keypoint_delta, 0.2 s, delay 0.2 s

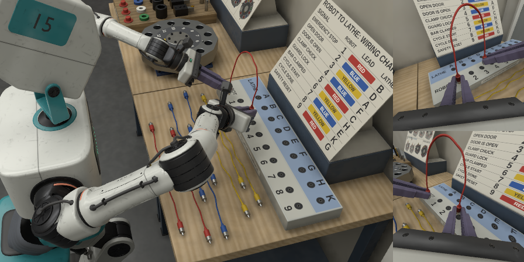R 163 875 994, 51 51 69, 80 0 -60, 14. L 99 876 1117, 86 51 -9, -11 0 -99, 14. Base. Camera 973, 0 69 72, 100 0 0

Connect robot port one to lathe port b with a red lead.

R539508551512497493490497509 L525506497502500514499500487 B500500500
